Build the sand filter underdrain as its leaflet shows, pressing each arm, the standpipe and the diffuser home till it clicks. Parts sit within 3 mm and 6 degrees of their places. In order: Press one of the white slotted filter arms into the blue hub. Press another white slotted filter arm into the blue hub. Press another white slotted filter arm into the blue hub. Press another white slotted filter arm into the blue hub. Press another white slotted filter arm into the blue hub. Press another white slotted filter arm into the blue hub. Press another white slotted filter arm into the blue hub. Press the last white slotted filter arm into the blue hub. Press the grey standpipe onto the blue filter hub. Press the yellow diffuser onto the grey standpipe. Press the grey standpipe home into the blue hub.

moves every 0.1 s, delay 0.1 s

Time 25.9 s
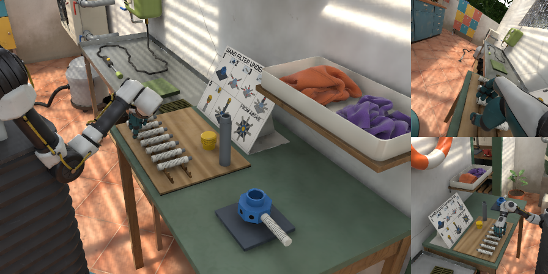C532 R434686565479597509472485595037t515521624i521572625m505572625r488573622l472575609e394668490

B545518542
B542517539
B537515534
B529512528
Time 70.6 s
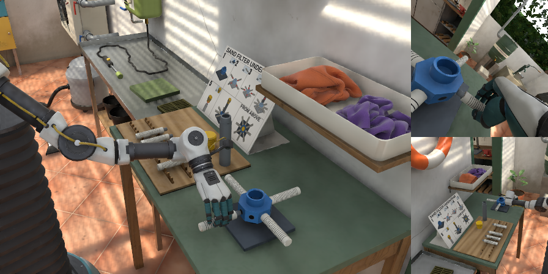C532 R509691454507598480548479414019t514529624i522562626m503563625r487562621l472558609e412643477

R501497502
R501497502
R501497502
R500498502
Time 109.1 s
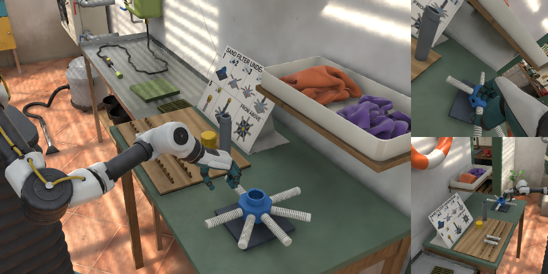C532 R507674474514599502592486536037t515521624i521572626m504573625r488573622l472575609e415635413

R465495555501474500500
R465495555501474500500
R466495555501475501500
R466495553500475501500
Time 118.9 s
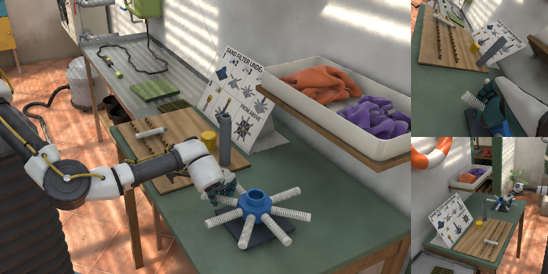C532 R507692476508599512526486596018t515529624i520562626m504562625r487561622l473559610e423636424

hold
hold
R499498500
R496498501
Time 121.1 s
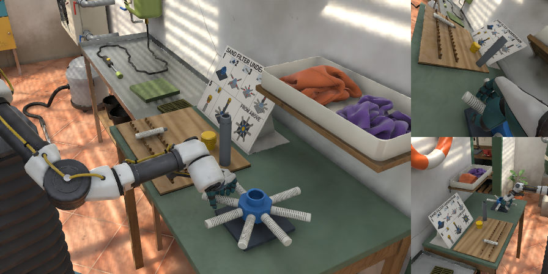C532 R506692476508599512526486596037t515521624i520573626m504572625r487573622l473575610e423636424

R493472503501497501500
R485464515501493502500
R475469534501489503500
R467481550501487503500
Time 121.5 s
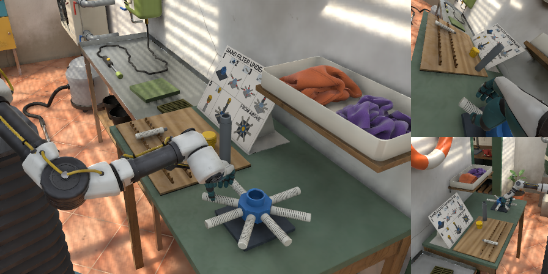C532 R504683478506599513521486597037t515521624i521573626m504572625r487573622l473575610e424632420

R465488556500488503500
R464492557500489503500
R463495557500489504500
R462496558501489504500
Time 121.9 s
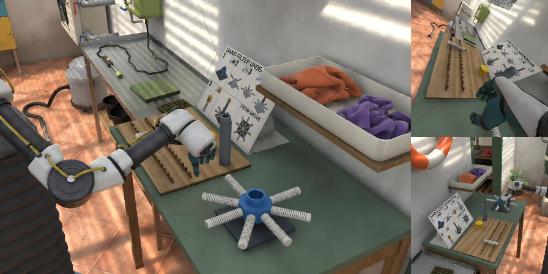C532 R491678499500599514506486599037t515521624i521573626m504572625r487573622l472575610e423641430

R464496557501490503500
R465497556500490503500
R465498556499490503500
R464499558499489503500
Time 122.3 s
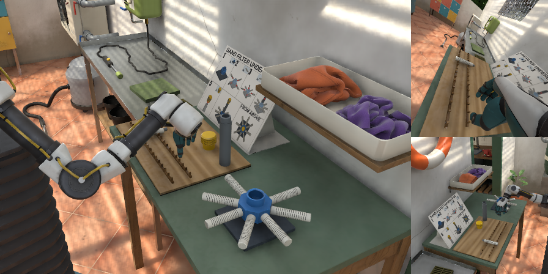C532 R476677522493599514492485599037t515521624i521573626m504572625r487573622l472575610e420652450

R464500557500489503500
R464501557500490503500
R463503556499490502500
R464504556499489502500
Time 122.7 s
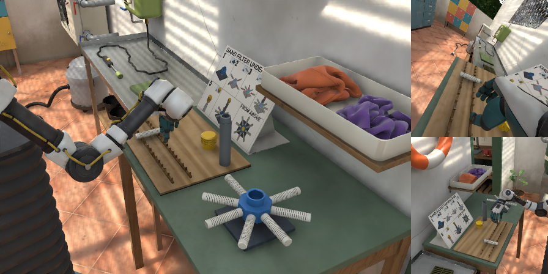C532 R462678546486598512478485596037t515521624i521573626m504572625r487573622l472575610e413656476

R465506556499489503500
R468509554499489503500
R471513547499489502500
R478515535499490502500
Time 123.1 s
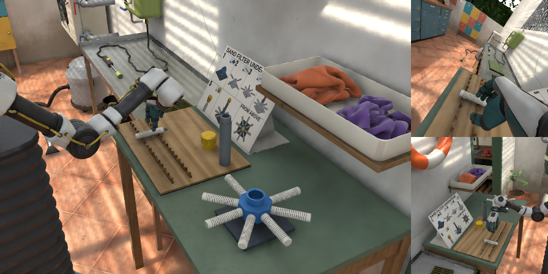C532 R449681569481598507464486592037t515521624i521573626m504572625r487573622l472575610e406652499

R487517520499494501500
R495513508500497500500
R497506502
hold
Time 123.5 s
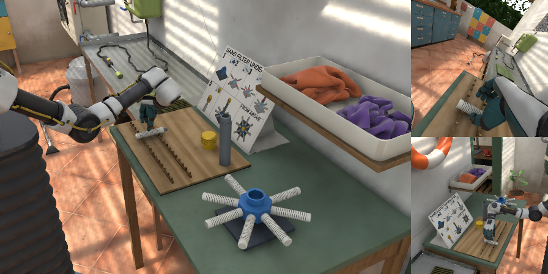C532 R443688579478597504455486588037t515521624i521573626m504572625r487573622l472575610e405646508

hold
hold
hold
R499509501
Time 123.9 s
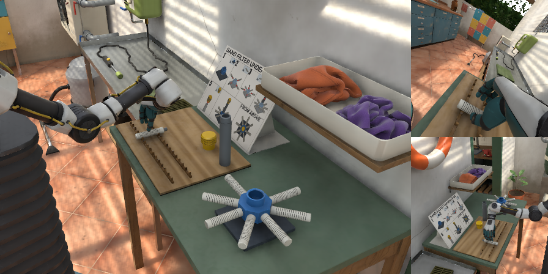C532 R443688579478598504454486588037t515521624i521573626m504572625r487573622l472575610e405646508

R499518502
R499521502
R499515502
R499511501
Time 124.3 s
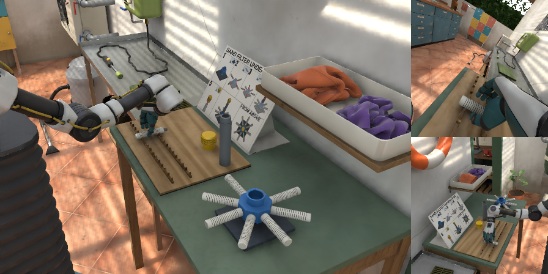C532 R443695579478597504455486588037t515521624i521573626m504572625r487573622l472575610e405646508

R499508501
hold
hold
R498499500
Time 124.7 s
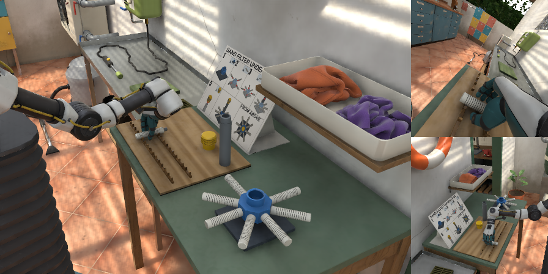C532 R443699580478597504455486588037t515521624i521573626m504572625r487573622l472575610e406645509

Rt500505500i500494500m500496501r500494500l500497500
hold
Rt500505500i500493500m500495500r500494500l500496500
Rt500504500i500493500m500494500r500494500l500496500
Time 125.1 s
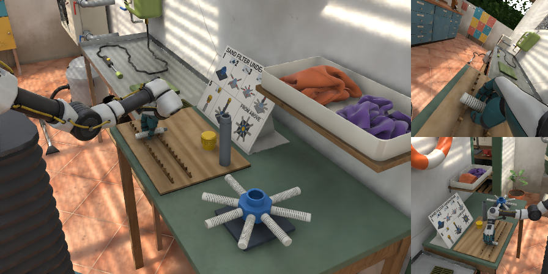C532 R443699580478598505455486588028t515525624i521567626m504569626r487568622l472573610e406645509

Rt500504500i500493500m500494500r500494500l500495500
Rt500504500i500493500m500495500r500494500l500495500
Rt500499500i500499499m500494500r500494500l500494499
Rt500502500i499496499m500499500r501498499l500492499
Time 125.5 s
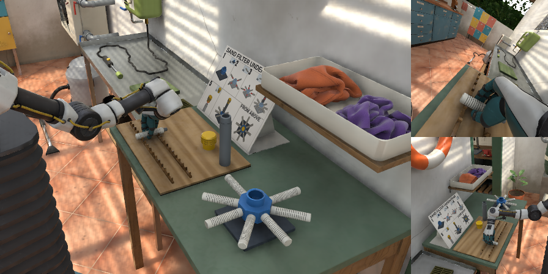C532 R443699580478597505455486588021t515527625i521563627m504563626r487563622l472568610e406645509

Rt501511497i499492497m500498498r501497499l500491500
Rt502521494i499488496m500496497r501496499
Rt502525491i499485495m500494497r500496499l501497500
Rt502524492l501497499
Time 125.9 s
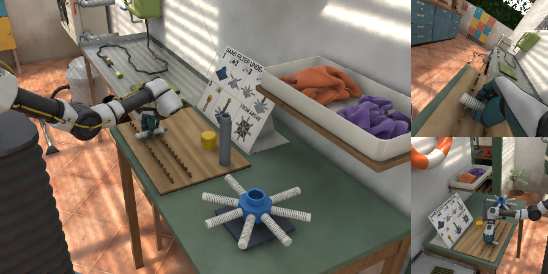C532 R442699580478598505454486588019t515528624i521561626m504562625r488561622l472560610e406645509

R499496499r500495498
R499492499
R499486499i500485495
R499479499
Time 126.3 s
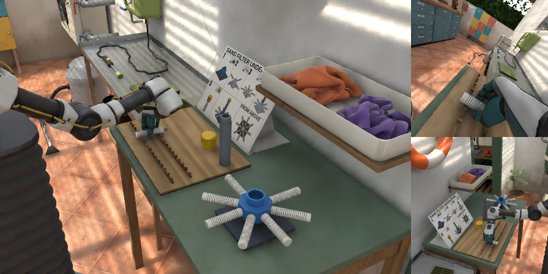C532 R442697580478597504454486588018t516529624i520561626m504561625r487561622l472559609e406645509

R499475499
R498474500
R498479501
Rt499524492r501497499
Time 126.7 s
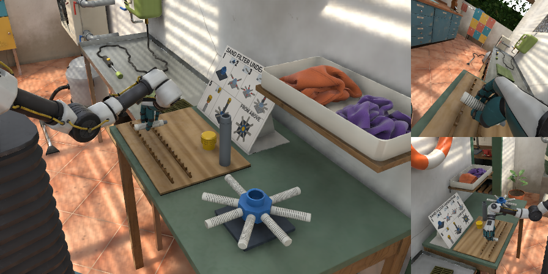C532 R443688580478598505455486588018t517528624i521561626m504561625r487560622l472557609e405646508

R499496500
hold
hold
R507492492500508500500
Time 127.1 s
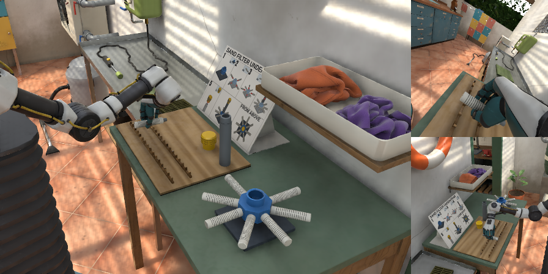C532 R443687580478598504455486588018t516528625i521561626m504561625r488560622l472557609e405646509

R517485483501517500500
R528481469501524500500
R535481459501526500500
R539484453501527500500
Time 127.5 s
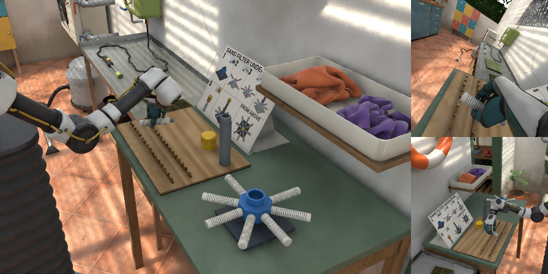C532 R451681571480597511477485596018t516528625i521561626m504561625r488560622l472557609e405651501

R538486454501527500500
R537489455501527499500
R537490456501528499500
R537493457501528499500t498523492m500496499
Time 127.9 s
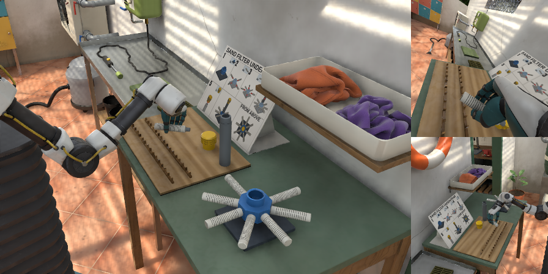C532 R467677552486597519515483598018t516528625i521561626m504561625r488560622l472557609e409658481

R537495457501528499500
R538497458502528499500
R538499461502528498500
R541502463502528497500
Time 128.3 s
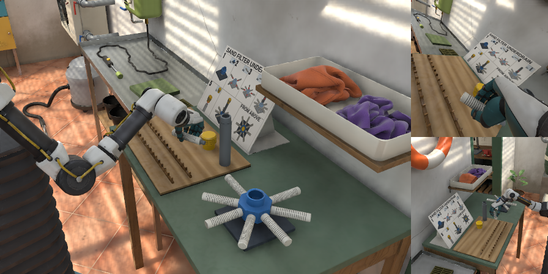C532 R483675535496597525551481584018t516528624i521561626m504561625r488560622l472557609e411659463

R543504466502527497500
R548506468502528497500
R549508471501528497500
R550509474500528496500
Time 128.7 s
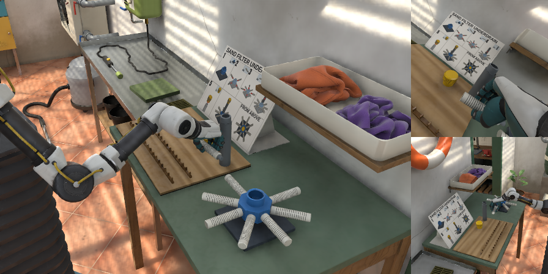C532 R502677521509596527578476558018t516528624i521561626m504561625r488560622l472557609e412658454

R550510476500528495500
R550511477500528495500
R550512477499527496500
R545511481499525496500
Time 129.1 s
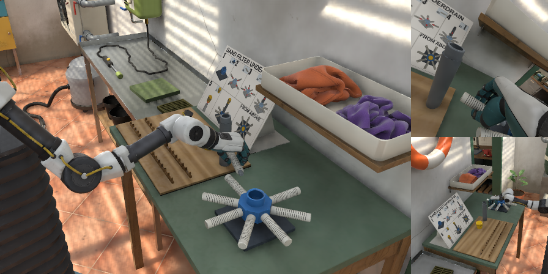C532 R521681511522595522592472528018t516528624i521561626m504561625r488560622l472557609e416655460

R538510484498523496500
R530509487498521497500
R524507489498519497500
R516506492499515498500
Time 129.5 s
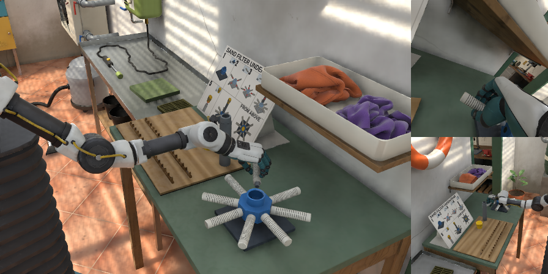C532 R540687502532594511595468495018t516528624i521561626m504561625r488560622l472557609e424648472

R508506494499512498500
R502507496499508499500
R498508496499505499500
R497505498
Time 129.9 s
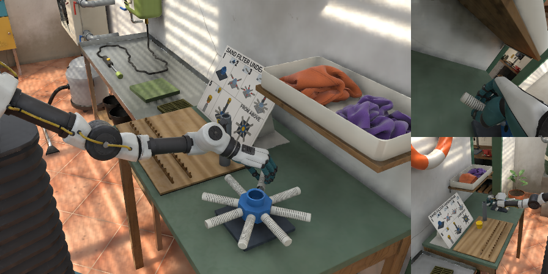C532 R544690500535594505592466482018t516528624i521561626m504561625r488560622l472557609e428642479

hold
hold
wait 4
Rt498524492r500498499l499499500
R497497499
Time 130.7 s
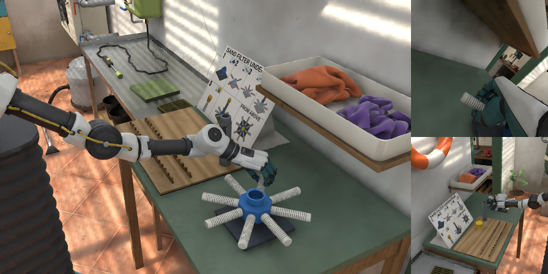C532 R544692499536593504592466480018t516528624i521561626m504561625r488560622l472557609e428642479

hold
R498497499
hold
hold
R498497498501501500500
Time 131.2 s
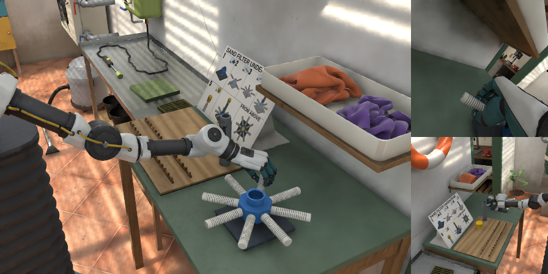C532 R543691499535593504592466480018t515529624i521561626m504561625r487560622l471558609e428642479

R498496496501502500500t498523492i499486496m501497499l501498500
R498496494
R497497495
R497498495
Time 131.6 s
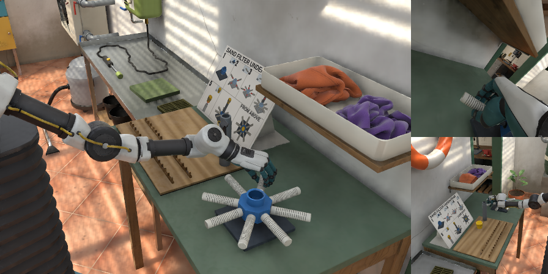C532 R543691498535593504592466478018t515528624i521561626m505561625r487560622l472557610e427643478

R497498496
hold
R497497497
R498497498
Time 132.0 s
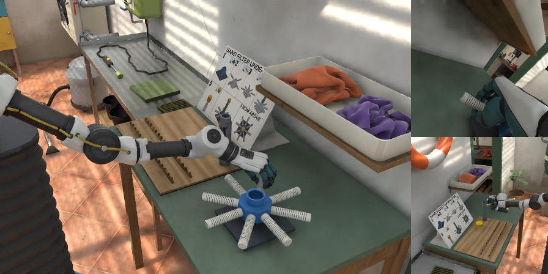C532 R543691496535593504592466478018t515528624i521561626m505561625r487560622l472557610e427644477

hold
hold
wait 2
R497498498
R496498495
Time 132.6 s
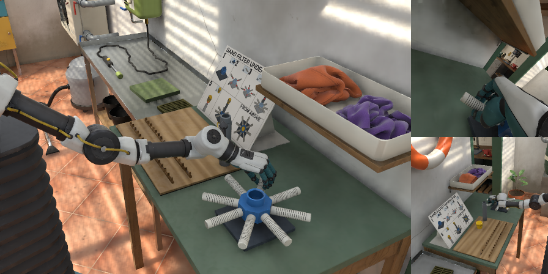C532 R543691496535593504591466478018t515528624i521561626m505561625r487560622l472557610e427644476

R496498493499500500500
R496497493
R496497493
R496497493
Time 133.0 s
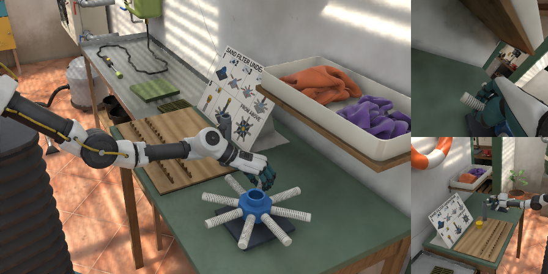C532 R542691493535593504592466478018t515529624i521561626m505561625r487560622l472557610e426646474

hold
hold
R498497499
R499497502
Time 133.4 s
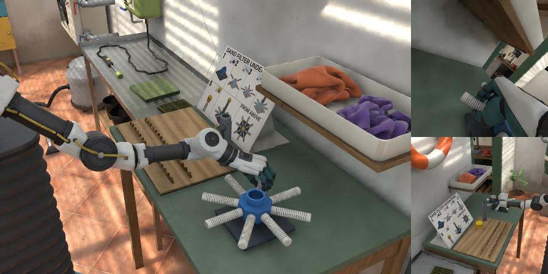C532 R542691493535593504592466478018t516529624i521562627m505561626r487560622l472557610e425647473

R499497503
hold
hold
hold
hold
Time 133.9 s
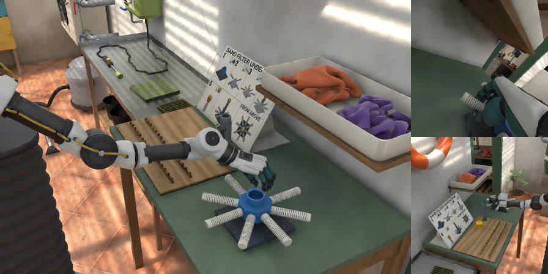C532 R542691493535593503592466478018t515529624i521561627m505561626r487560622l472557610e425646474

Rt499512497i500493498m500498500r500499500
Rt501500500i500499500m500499500r501500500l501500500
Rt500498500i500502500m500502500r500502500l500502500
Rt500496500i500504500m500505500r500504500
Rt500491499i500515499m500511499r500509500l500513500
Ri500512498r500509500
Rt500497500i500507499r500508500
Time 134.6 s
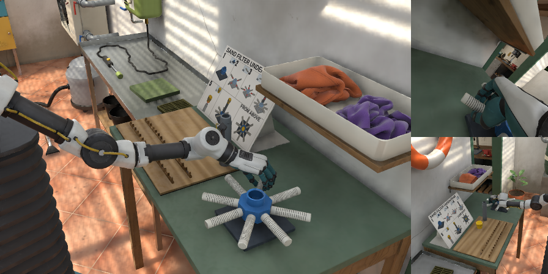C532 R542691494535593504592466478029t515523625i521567627m505566626r487565622l472561610e426646474

Rt500501500i500499499l501508499
R497492499i500498500m499500500
R494481500i500498500
R489468506500497501500t500501500l500501500
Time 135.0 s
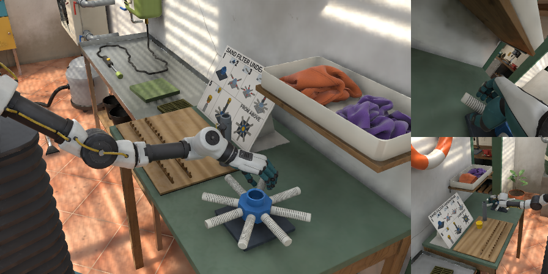C532 R542691494535593504592466478038t515520624i521574625m505573625r487573622l472573609e425646474

R484461514499492504500
R481457523499488506500
R479454530498486507500
R478454536497485508500
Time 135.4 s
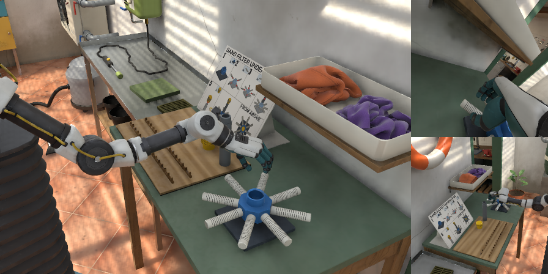C532 R537677499531595506594470487036t515521624i521572625m504572625r487573622l472575609e423649471

R477454539497485508500
R477456540497485508500t500488500i500512500m500512500r500512500l500512500
R476459541497485508500t500487500i500513500m500513500l500511500
R476461543496484508500r500511499
